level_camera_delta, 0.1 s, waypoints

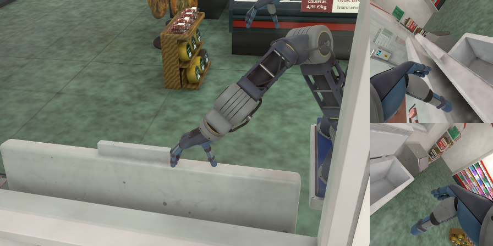R 243 502 1360, 0 100 0, -97 0 25, 81, tips 13 -10 103, 18 89 104, 3 90 105, -11 90 102. L -13 653 811, 1 100 0, 97 -1 -25, 81, tips 13 10 103, 18 -89 104, 3 -90 105, -11 -90 102. Camera 2025, -3 55 83, 100 6 0

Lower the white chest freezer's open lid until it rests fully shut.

R501499500 L464539493500500501500
